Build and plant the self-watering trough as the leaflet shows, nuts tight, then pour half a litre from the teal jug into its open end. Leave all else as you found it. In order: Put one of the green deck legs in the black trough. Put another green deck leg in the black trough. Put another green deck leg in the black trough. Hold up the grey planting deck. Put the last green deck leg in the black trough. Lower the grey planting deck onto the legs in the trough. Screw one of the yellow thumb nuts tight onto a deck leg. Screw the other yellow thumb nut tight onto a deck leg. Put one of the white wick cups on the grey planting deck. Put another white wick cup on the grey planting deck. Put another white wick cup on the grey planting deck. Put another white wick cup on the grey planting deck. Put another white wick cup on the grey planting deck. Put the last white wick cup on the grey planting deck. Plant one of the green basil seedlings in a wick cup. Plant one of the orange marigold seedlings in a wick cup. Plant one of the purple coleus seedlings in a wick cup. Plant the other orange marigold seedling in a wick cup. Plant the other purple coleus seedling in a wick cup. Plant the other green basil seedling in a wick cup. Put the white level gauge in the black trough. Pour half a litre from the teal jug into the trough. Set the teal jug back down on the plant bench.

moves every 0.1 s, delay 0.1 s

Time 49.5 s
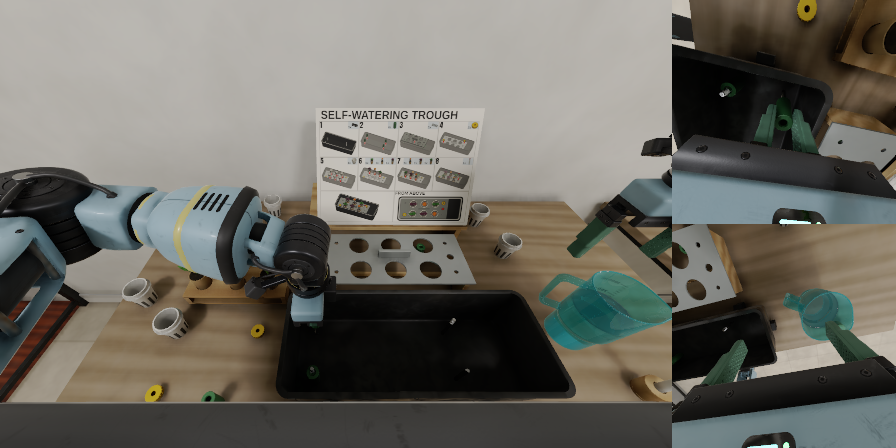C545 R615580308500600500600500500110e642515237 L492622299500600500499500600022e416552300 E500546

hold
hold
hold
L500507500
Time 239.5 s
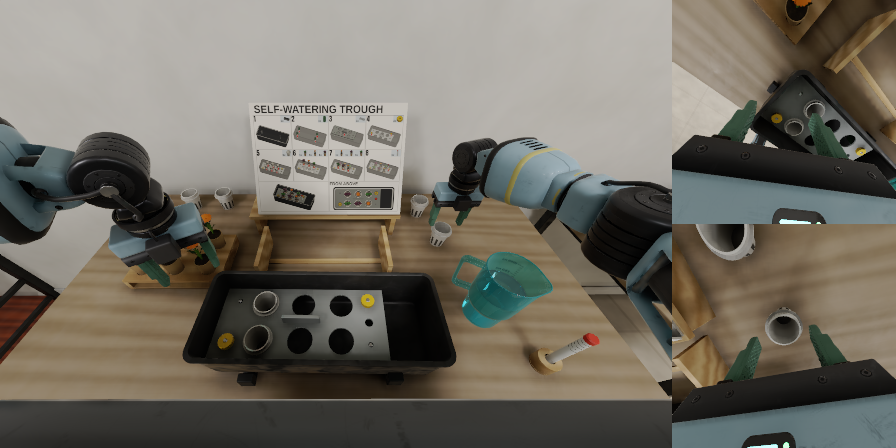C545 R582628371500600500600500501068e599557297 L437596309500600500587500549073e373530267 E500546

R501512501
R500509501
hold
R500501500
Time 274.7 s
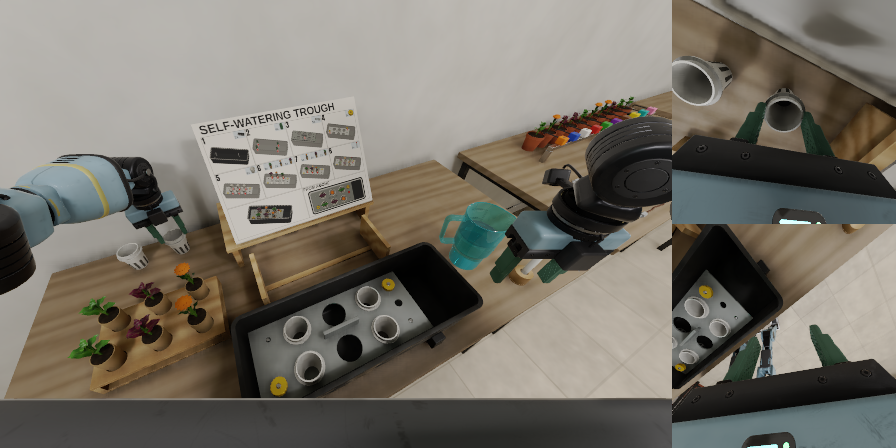C545 R579589301500600501600500500069e642539257 L385634363500600500579500561049e395556290 E500546

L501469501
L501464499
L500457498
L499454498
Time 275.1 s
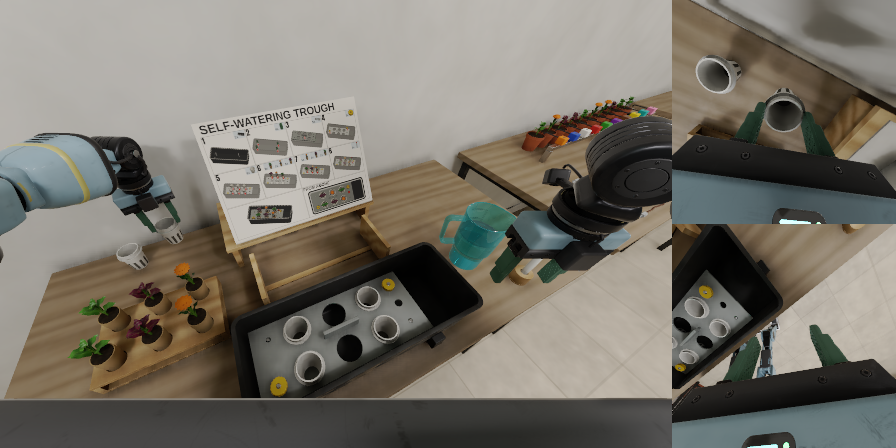C545 R579589301500600501600500500069e642539256 L385622363499600500579500561050e392550288 E500546

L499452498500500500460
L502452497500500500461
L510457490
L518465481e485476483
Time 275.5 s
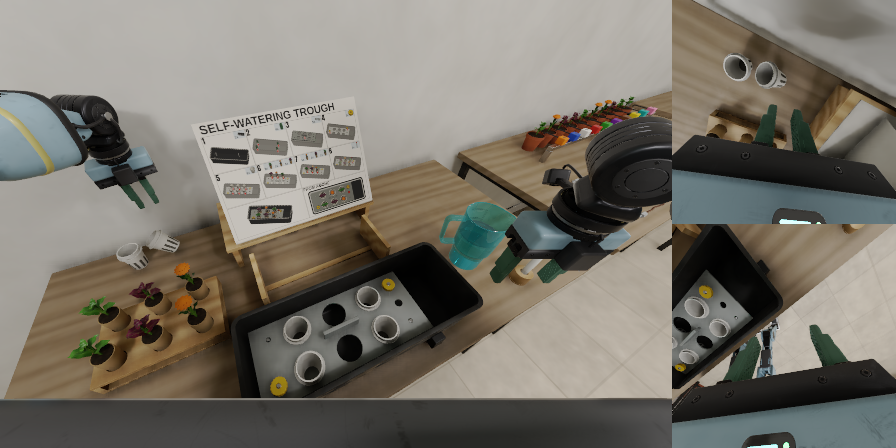C545 R579589301500600501600500500069e642539256 L386599362499600501579500561014e388539285 E500546

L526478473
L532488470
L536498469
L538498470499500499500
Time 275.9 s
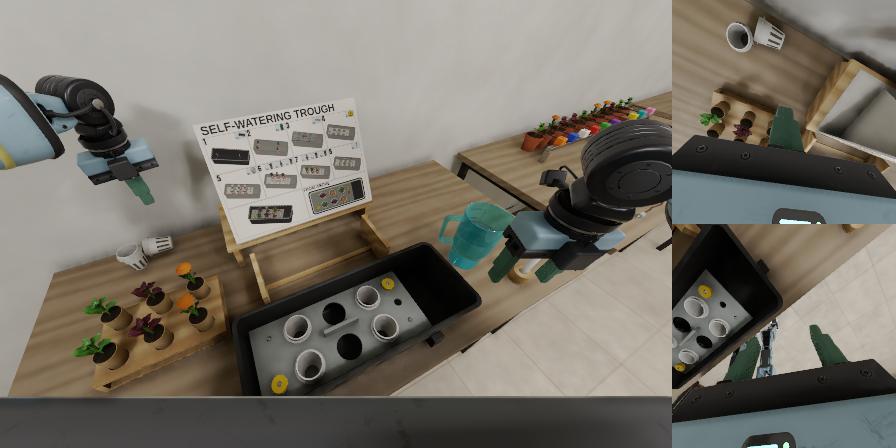C545 R579590302500600500600500500069e641539257 L398592351499600501579500561000e380532277 E500546

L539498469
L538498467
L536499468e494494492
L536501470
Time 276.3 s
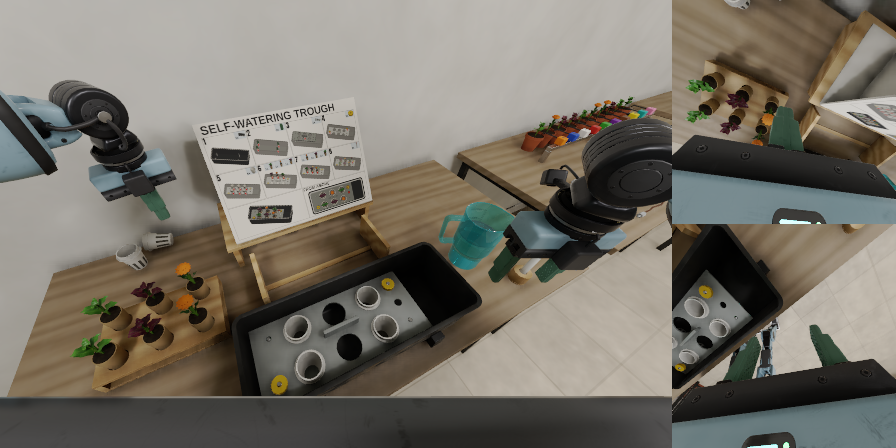C545 R579589302500600501600500500069e641539257 L414590338499600500579500561000e376531271 E500546

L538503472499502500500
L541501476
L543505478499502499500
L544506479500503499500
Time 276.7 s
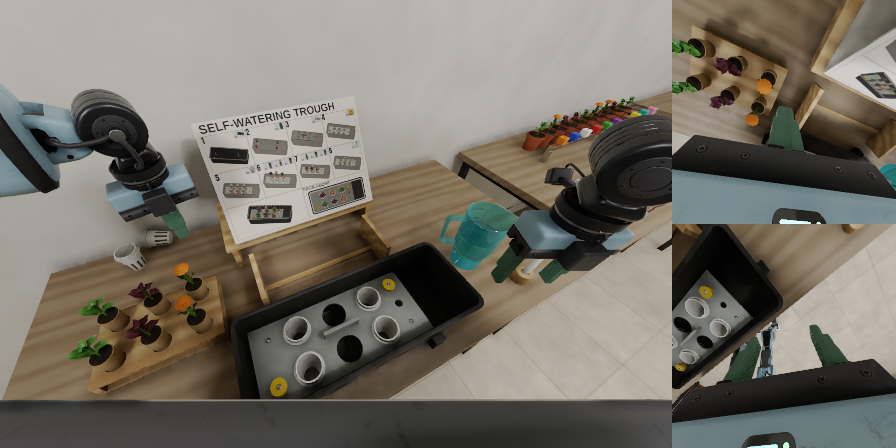C545 R579588301500600501600500500069e642539256 L431590325499600500580501560000e376528270 E500546

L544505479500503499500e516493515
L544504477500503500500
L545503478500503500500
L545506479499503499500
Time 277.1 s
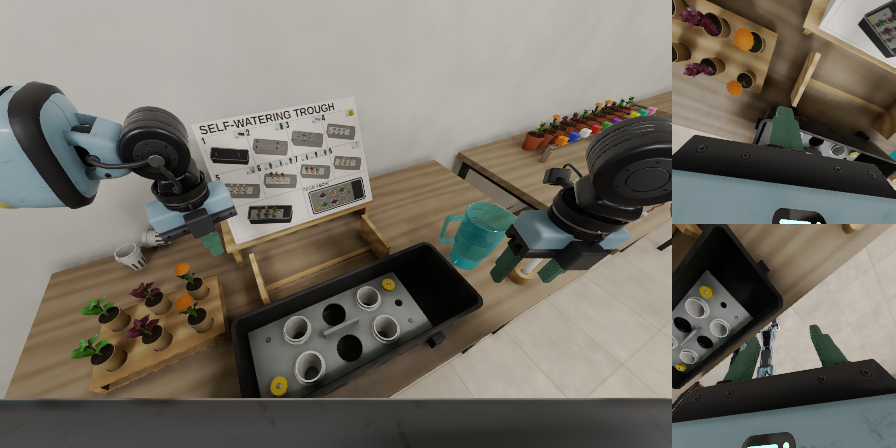C545 R579588301500600501600500500069e642539257 L449593316499600501583500556000e383526277 E500546

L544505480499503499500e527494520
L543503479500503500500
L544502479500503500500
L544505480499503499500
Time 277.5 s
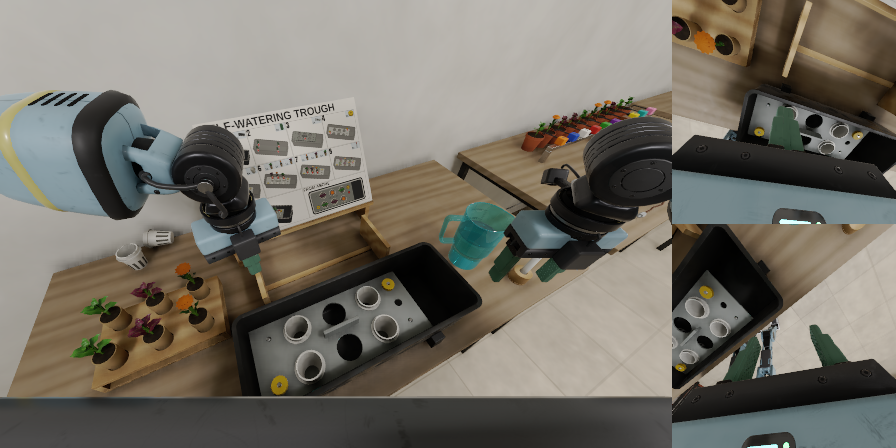C545 R579589302500600501600500500069e642539257 L466595309499600500585500553000e394524287 E500546

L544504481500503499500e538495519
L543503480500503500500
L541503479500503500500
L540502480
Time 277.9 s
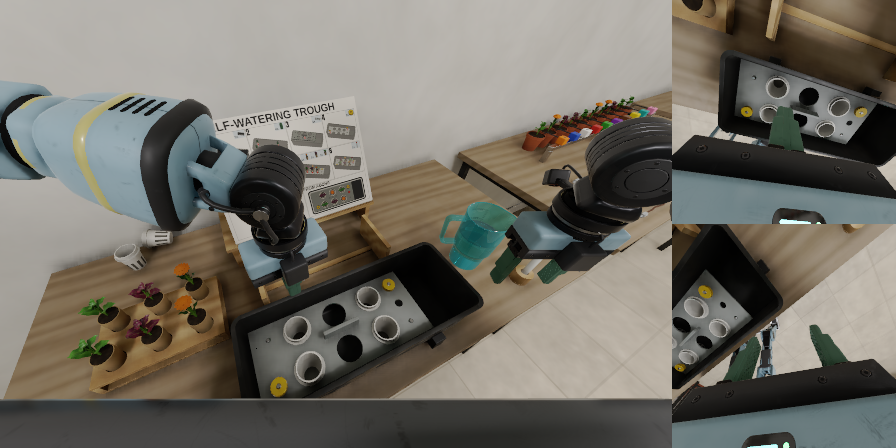C545 R579588301500600500600500500069e642539256 L487596299499600500587501548000e411521295 E500546

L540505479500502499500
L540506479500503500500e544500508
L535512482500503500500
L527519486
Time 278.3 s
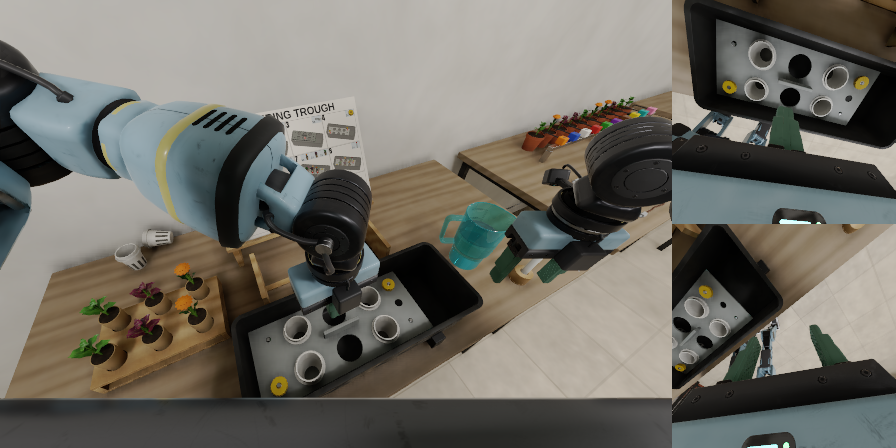C545 R579589302500600501600500500069e642539257 L504598290499600500589501545000e429522300 E500546

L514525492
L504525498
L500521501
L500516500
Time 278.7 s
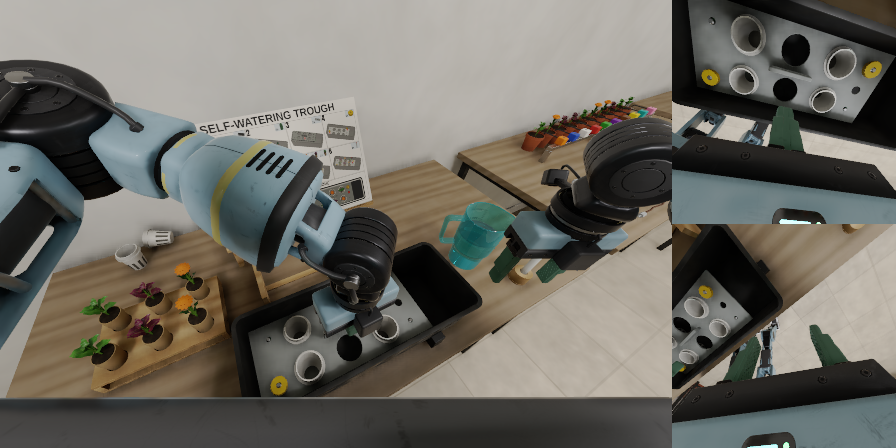C545 R579589302500600501600500500069e642539257 L510609288499600500589501545000e439527302 E500546

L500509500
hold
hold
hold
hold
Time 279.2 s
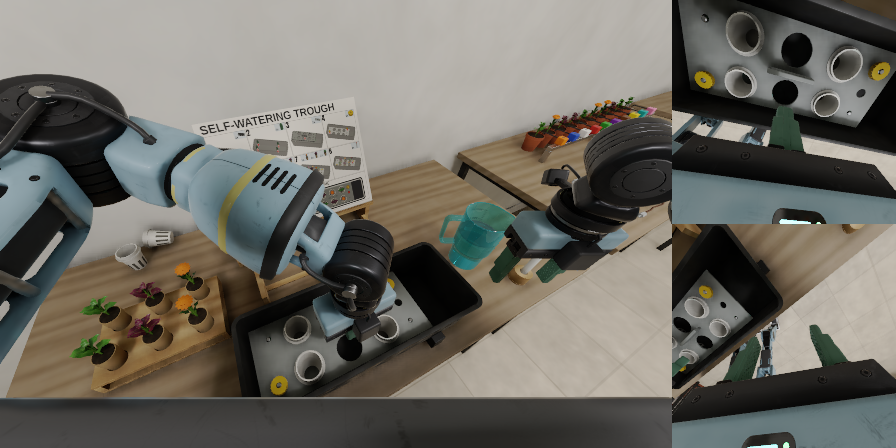C545 R579589302500600501600500500069e642539257 L510612288500600500590500545000e439530303 E500546

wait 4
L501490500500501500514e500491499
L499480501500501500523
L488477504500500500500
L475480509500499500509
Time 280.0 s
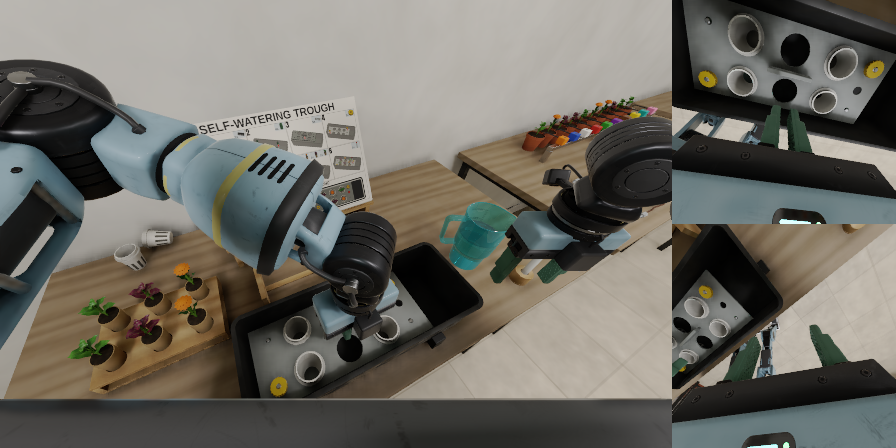C545 R579589301500600500600500500069e642539256 L509607287500600500590500544019e438526301 E500546

L462488512
L455495514500499500504
L454498515500498500500e452498488
L456499515500498500505
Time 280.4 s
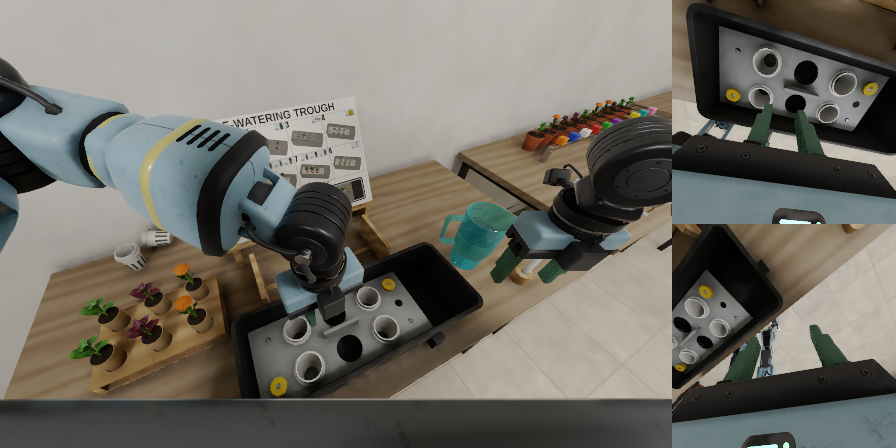C545 R579588301500600501600500500069e642539256 L495602292500600500589500545032e422524299 E500546

L456499515
L455499516500499501505
L455498516e460501478
L456498515500499500504
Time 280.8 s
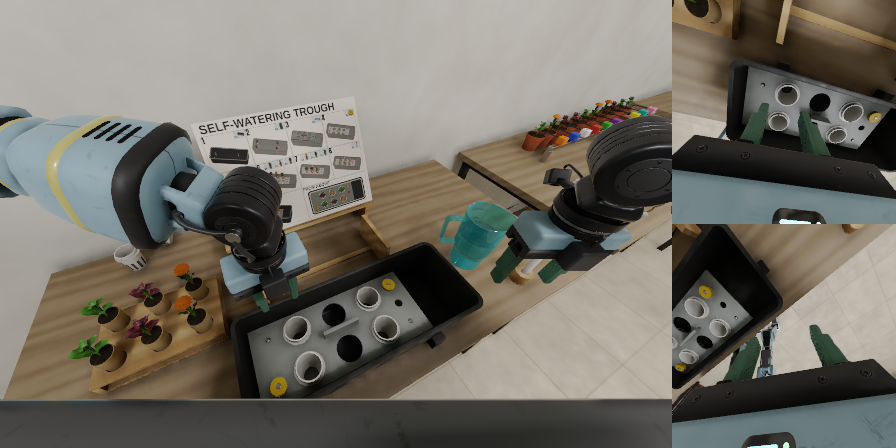C545 R579588301500600501600500500069e642539256 L476601298500600500588500547042e402524291 E500546

L456497515500499500500
L455499515499498501505
L455498516
L455499516500499500505e472505473
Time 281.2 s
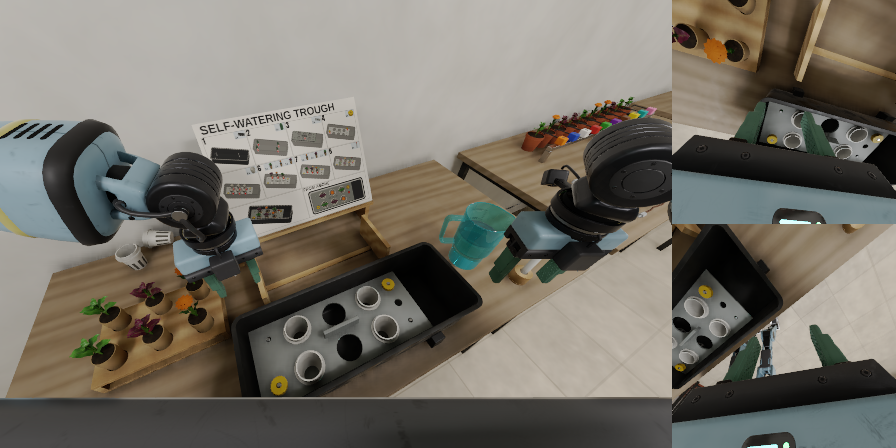C545 R579589302500600500600500500069e642539257 L457601305500600500587500548051e386527281 E500546

L455499515501499500500
L455499516501499500504
L455499516500499501500
L456498516500498501505
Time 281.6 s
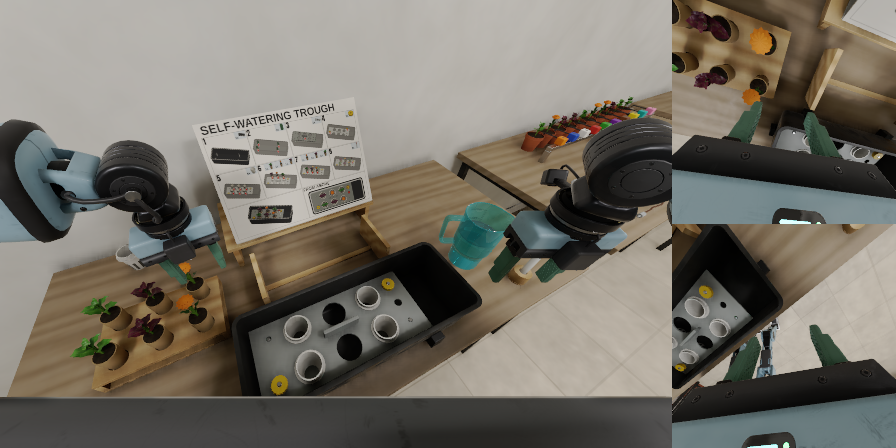C545 R579589302500600501600500500069e641539257 L437600312501600500587499550060e374530270 E500546

L456498516
L454500515500499500504e488504482
L454500516500499500500
L456500517500498500500
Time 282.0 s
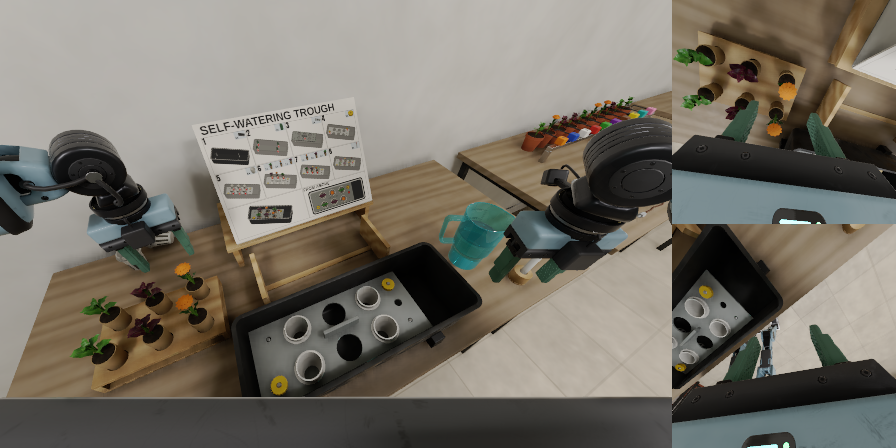C545 R579589302500600501600500500069e642539257 L418600319501600500586499551069e368533260 E500546

L457498520
L457502521500499501504
L459503524500499501500
L461504525500498501500e505499509
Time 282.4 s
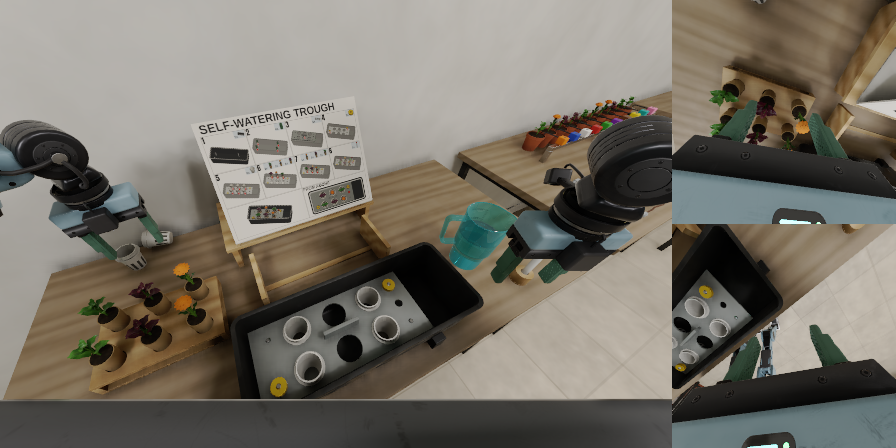C545 R579588301500600501600500500069e642539256 L399599326501600500585499553073e366535257 E500546

L460505525
L458505525501499500503
L458505525501499500500
L459505526
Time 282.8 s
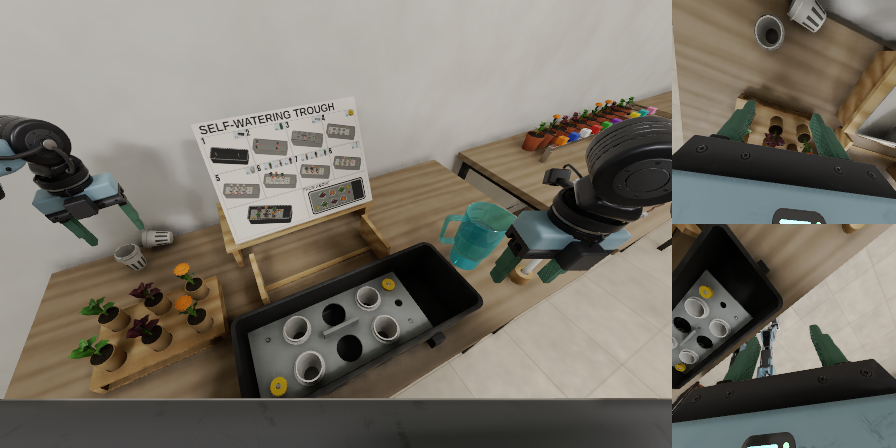C545 R579589301500600501600500500069e641539256 L381601337501600500584499555076e368536262 E500546

L461507525500499501500
L464511523500498501500
L473519517
L483527511500499501505
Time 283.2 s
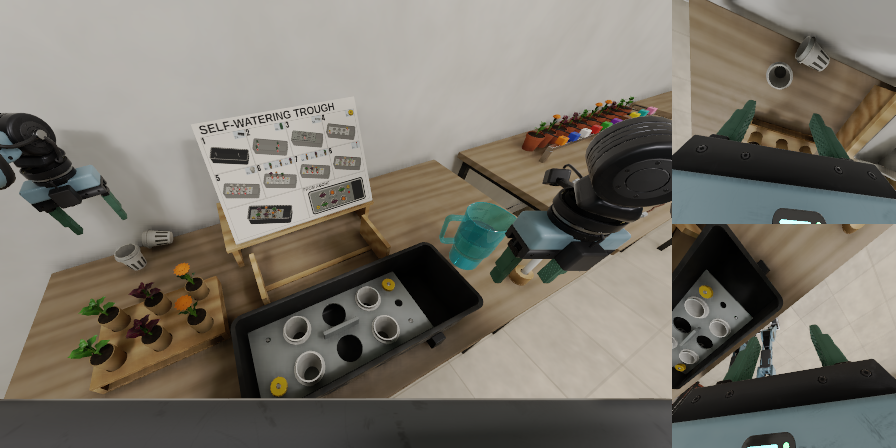C545 R579588301500600501600500500069e642539256 L366604346501600500583499556076e375539272 E500546

L492529506
L498526503501500500500
L500521500501500500497
L501516499
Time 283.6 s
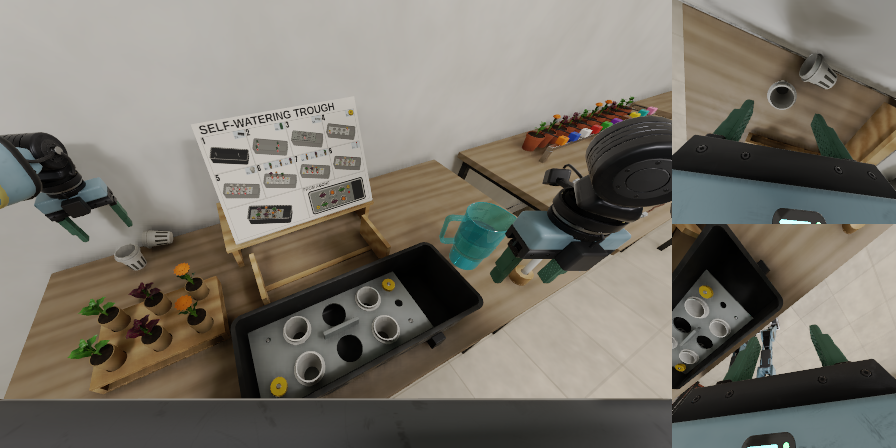C545 R579588301500600501600500500069e642539256 L359616350501600500582500557081e379546277 E500546

L501509500
hold
hold
hold
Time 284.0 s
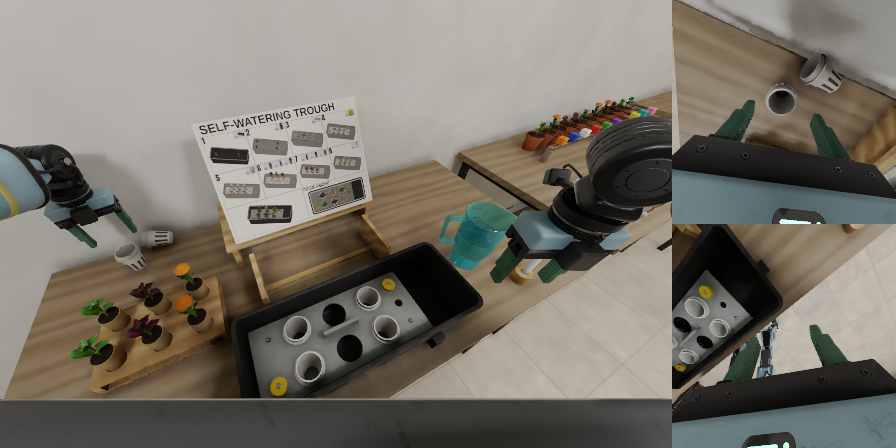C545 R579588301500600501600500500069e642539256 L360620350500600500582500557078e379548278 E500546

hold
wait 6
L500508498500500500503
L500516497500500500496
L500523496
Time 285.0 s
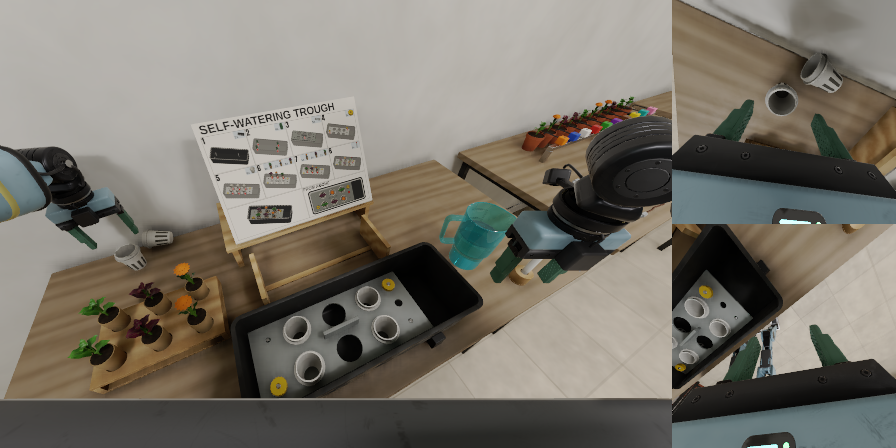C545 R579588301500600501600500500069e642539256 L360622350500600500582500557080e379548278 E500546

L500524497e503508502
L500523498
L501520499
L501517499
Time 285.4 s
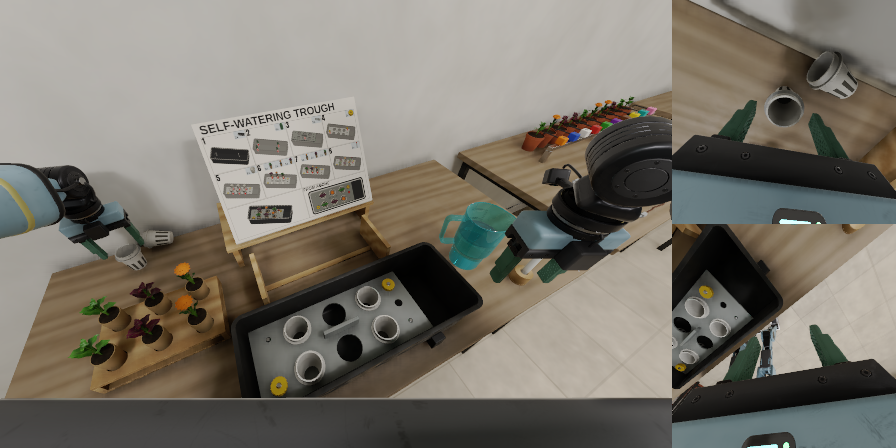C545 R579589302500600501600500500069e642539257 L360632349500600500582500557074e380552278 E500546

L500512500500500500503
L500506500
L500502500500500500495
hold
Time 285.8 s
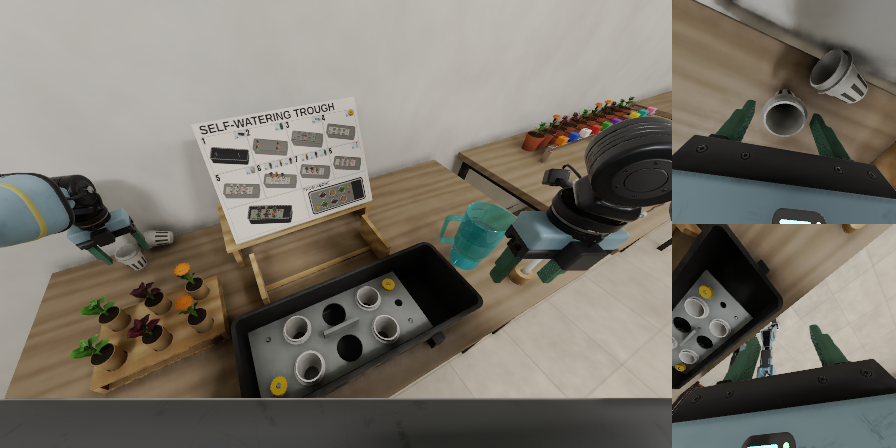C545 R579589301500600501600500500069e642539257 L360637349501600500582500557076e382556279 E500546

hold
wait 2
L500500500500500501460
L500500500500500501460
L500500500500500500460
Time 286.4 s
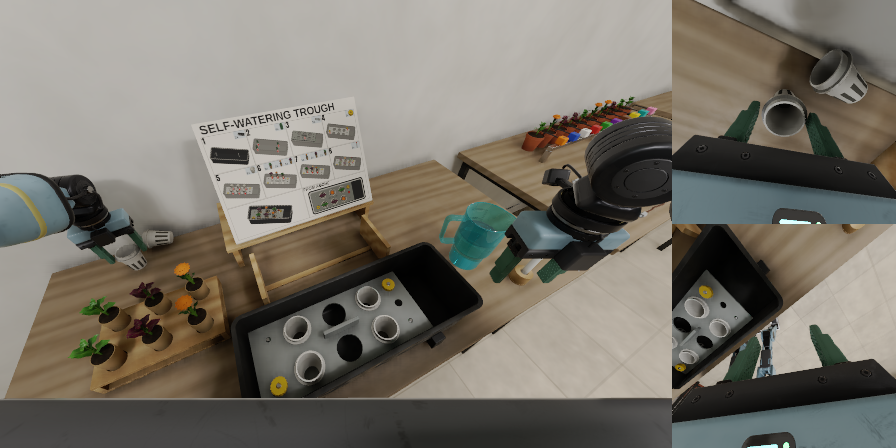C545 R579589302500600501600500500069e642539257 L360637349500600500582500557058e382556279 E500546

L500500500500500500490
L500500500500500500490
L500500500500500500490
hold
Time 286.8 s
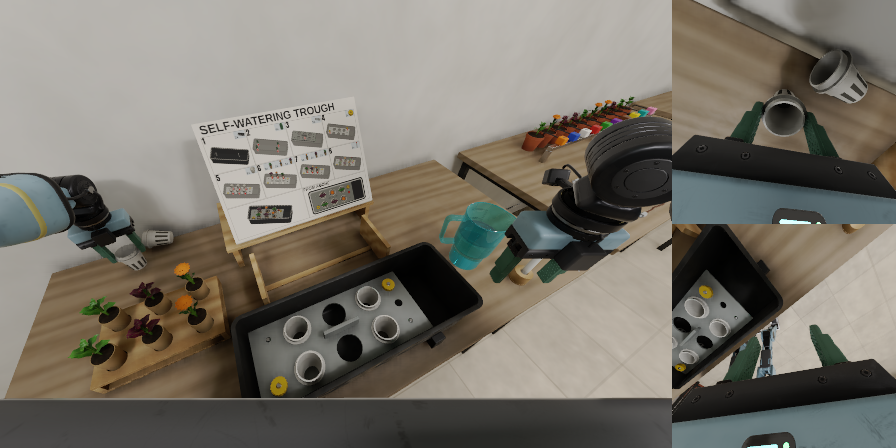C545 R579589302500600501600500500069e642539257 L360637349500600500582500557056e382555279 E500546

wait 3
L500491500
L500481500
L499476499
L500479499
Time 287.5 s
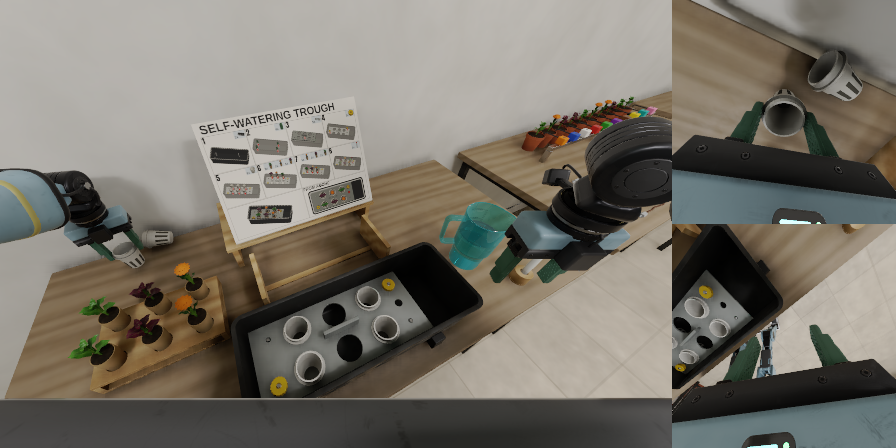C545 R579589301500600501600500500069e642539257 L360633349500600500582500557056e380553278 E500546

L500482500
L500485500
L500491500
hold
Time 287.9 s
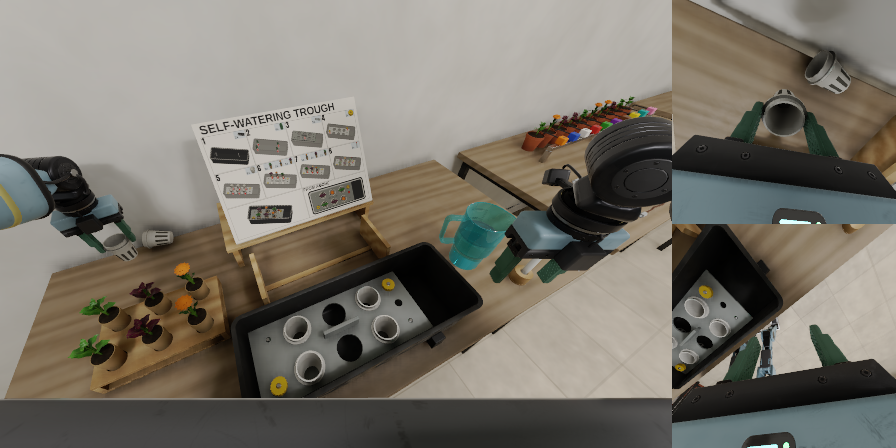C545 R579589302500600501600500500069e642539257 L360625348500600500582500557056e378549276 E500546

hold
hold
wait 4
L502491500
L503480499
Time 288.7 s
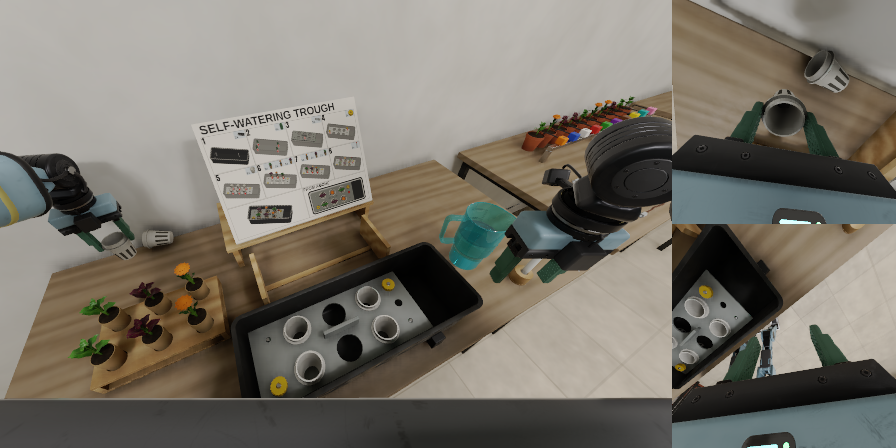C545 R579589302500600501600500500069e642539257 L360624348500600500582500557056e378548276 E500546

L504469497500501500500
L505464495
L507459494
L511456493500501499500
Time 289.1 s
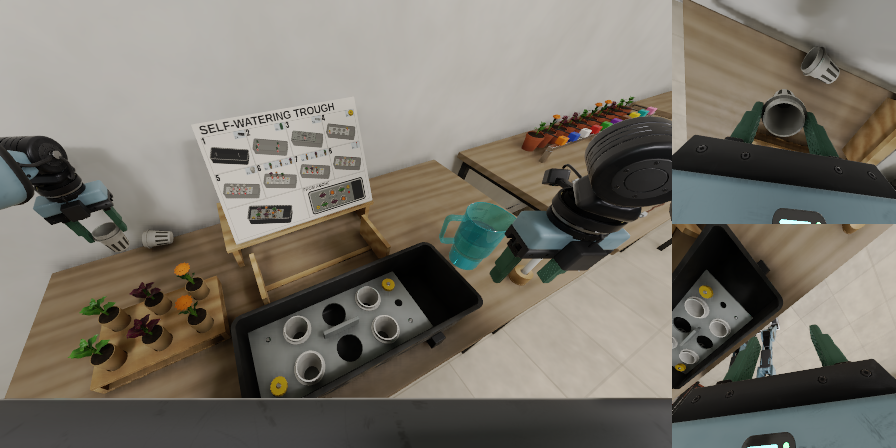C545 R579589302500600501600500500069e642539257 L361612348500600500583500556056e375542273 E500546

L520459490e492479486
L529467486499501500500
L536478481499501500500
L541489477
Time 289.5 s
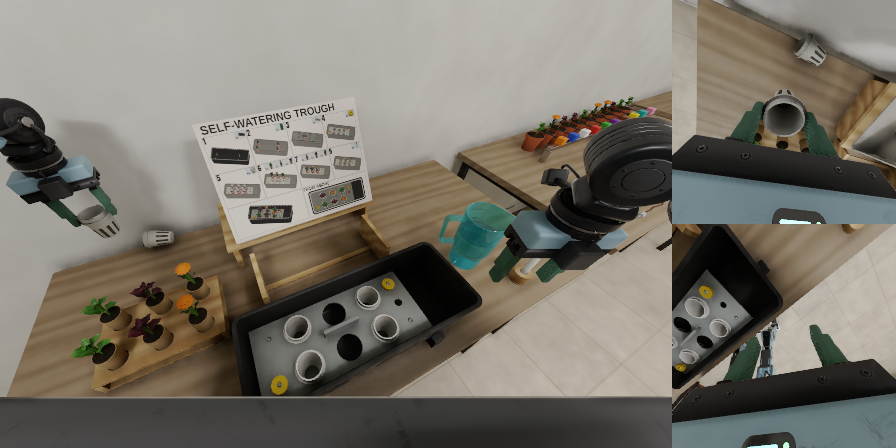C545 R579589302500600501600500500069e642539257 L368597345500600501583500555056e372534267 E500546

L544493476500501499500
L545496476
L545498476e496496491
L545499476499501500500
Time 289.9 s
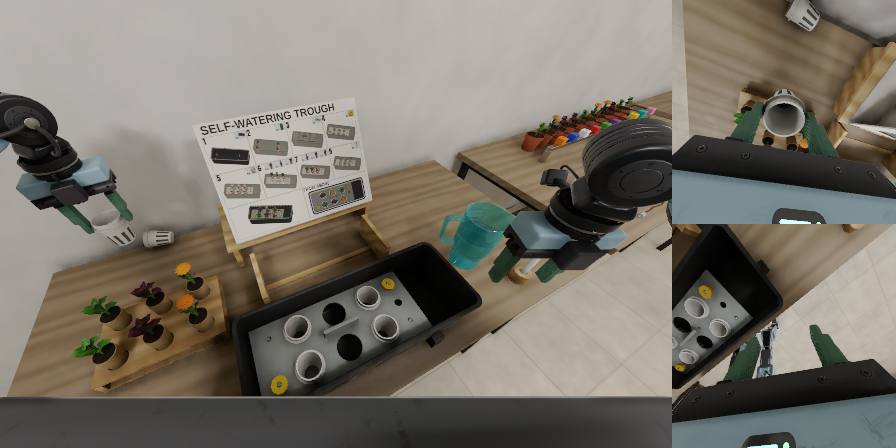C545 R579589302500600500600500500069e642539257 L388592334500600501584500554056e367533259 E500546

L545499476
L546500476499501499500
L546499478
L546499479500501499500e506492509
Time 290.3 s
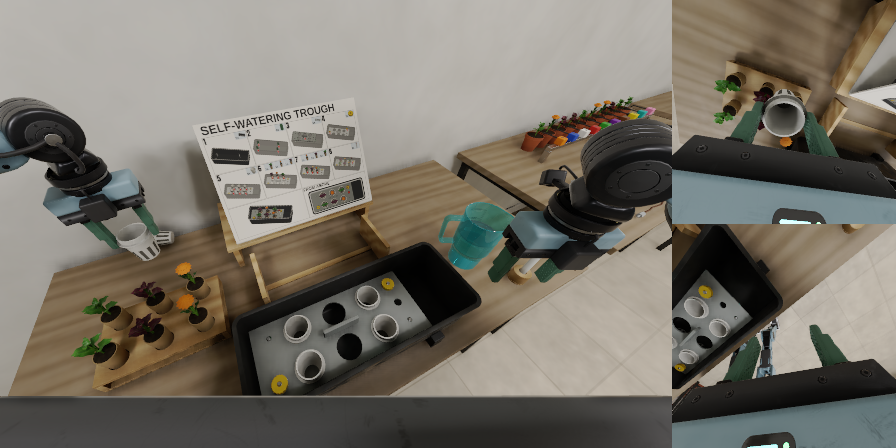C545 R579590302500600500600500500069e641539257 L407592324499600500585500553056e367532258 E500546

L547501481
L548502482500502500500
L548500484
L548504484499502499500
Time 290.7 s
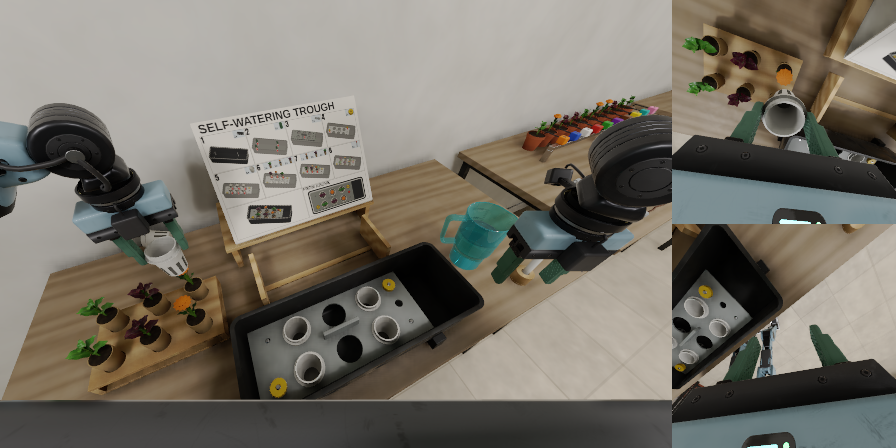C545 R579588301500600501600500500069e642539256 L427590314500600501586500551056e371527262 E500546

L547504485e522489525
L547503485500501499500
L546504485500502500500
L546505484
